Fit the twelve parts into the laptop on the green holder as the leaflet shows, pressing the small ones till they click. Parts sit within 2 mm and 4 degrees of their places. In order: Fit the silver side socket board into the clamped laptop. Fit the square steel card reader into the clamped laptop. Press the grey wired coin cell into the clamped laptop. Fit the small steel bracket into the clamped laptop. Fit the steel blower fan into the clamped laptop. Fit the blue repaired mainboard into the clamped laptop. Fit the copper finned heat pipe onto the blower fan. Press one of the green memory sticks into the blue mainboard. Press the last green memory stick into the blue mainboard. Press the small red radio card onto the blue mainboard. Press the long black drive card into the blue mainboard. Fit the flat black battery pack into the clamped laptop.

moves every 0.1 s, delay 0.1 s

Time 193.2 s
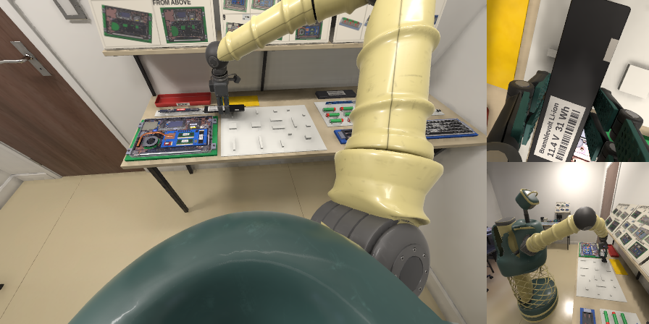C554 R473617419499599512508512401050e573506370 E473554

R448497483e455496503
R447499483e454498503
R448501483e454500502
R450501483499500500500e456501501
R453503483e458503500
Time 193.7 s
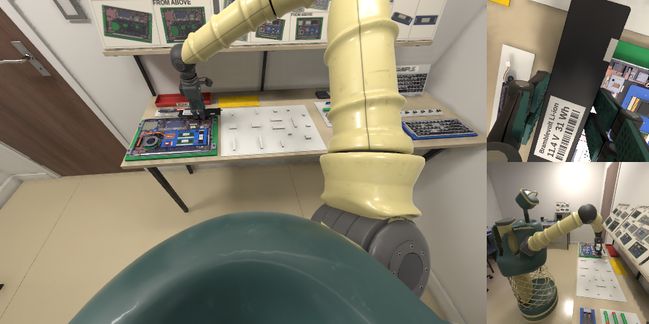C553 R448616411499599512508512401050e548504372 E473554

R461506486500500501500e465504500
R470508489e473505500
R481508493
R489507496
R495504498
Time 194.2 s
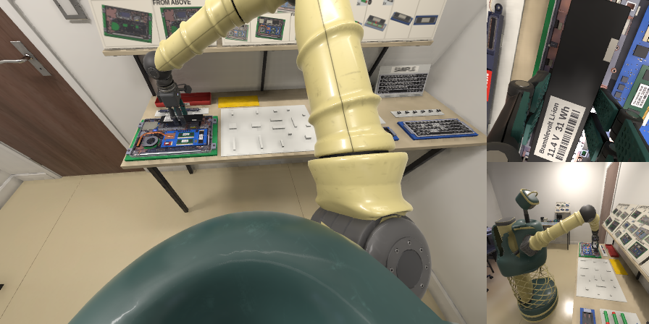C553 R426620404499599511508511401050e530506372 E473554

hold
hold
R501500500
hold
hold
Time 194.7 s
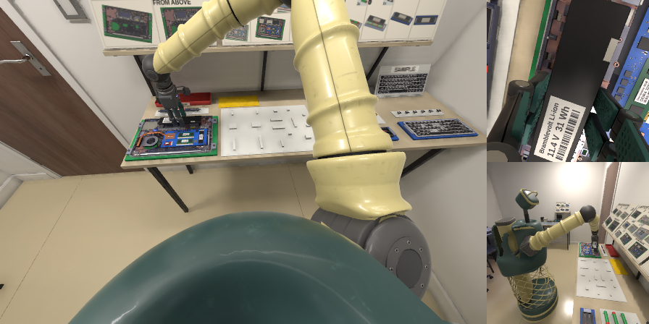C553 R425621403499599512508512401050e529506372 E473554

R500503500
R500507500
R500508500
R500506500
R500503500
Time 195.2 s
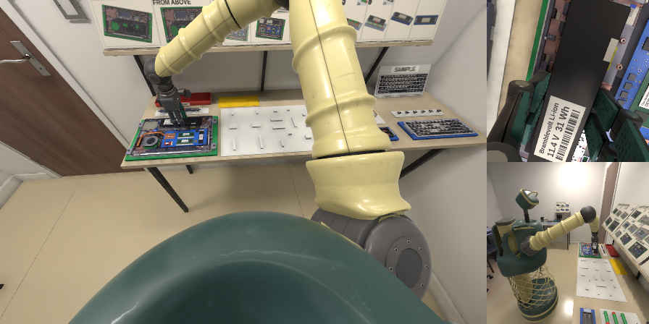C554 R425624403499599511508511401050e528507372 E473554

R500502500
hold
hold
R500499500
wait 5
R500498499
hold
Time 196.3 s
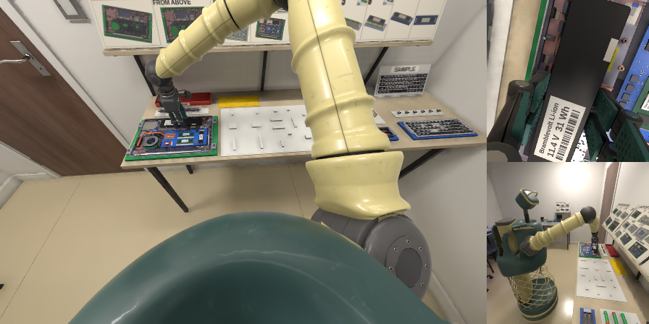C553 R425625404499599511508512401050e527508373 E473554

hold
hold
R500500499500500500514
R500500499500500500506
hold
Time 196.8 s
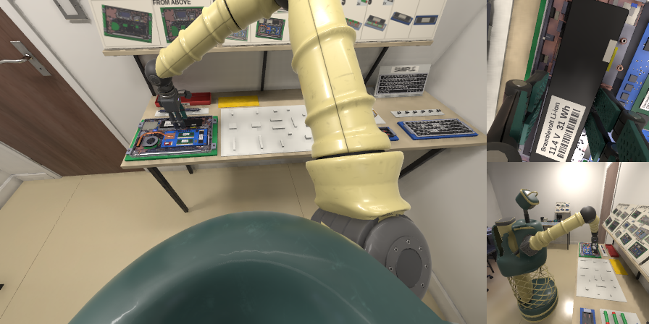C553 R425625403499599511508512401058e528508373 E473554

hold
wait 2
R500496500
R500491500
R500484499499500500500e507496499
R500477499e509495499
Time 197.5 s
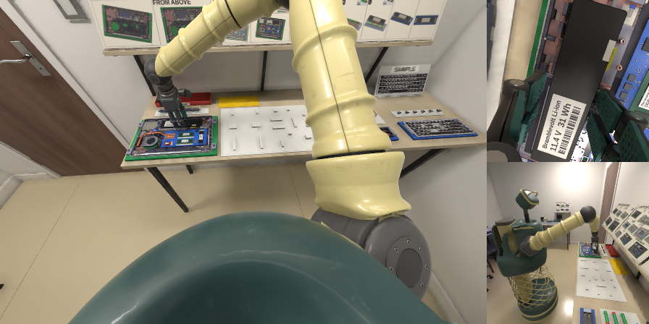C553 R425623403499599512508512401056e528507372 E473554

R503469499498500500500e512490496
R506461498498500500540e515487494
R509455497497500499540e519485492
R514454496497500499540e522484492
R521455495497500499534e529484491
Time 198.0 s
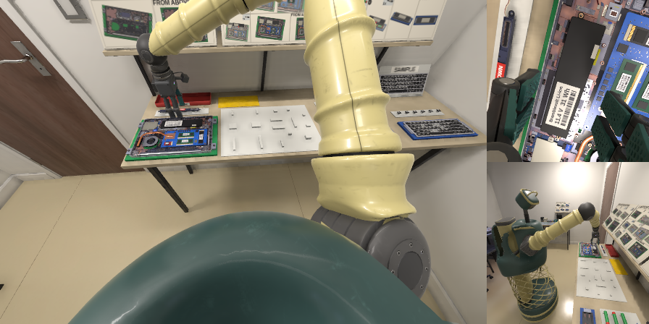C553 R427608403499600509508509401068e536501370 E473554

R528459494496500499500
R535466493496500499500
R537474492497500499500
R534484491497500499500
R528494492e529500497
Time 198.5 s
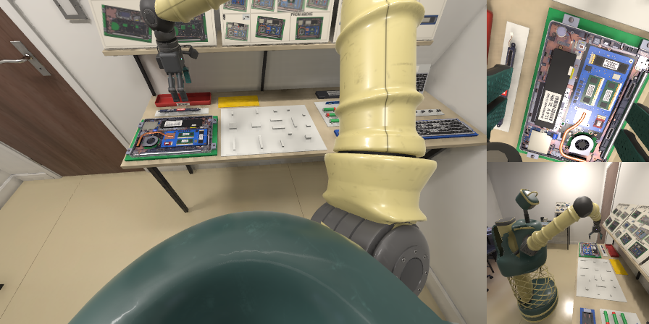C553 R443585399499600503508503400112e554493364 E473554

R519502495498500499500
R511506497
R505504498
R501501499
hold
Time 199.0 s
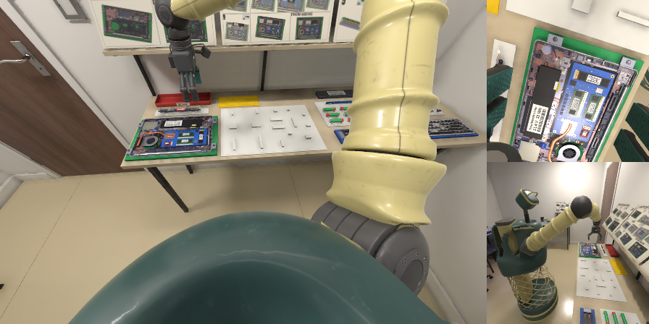C553 R452585396500600500508500400112e563494364 E473554

hold
hold
hold
hold
hold
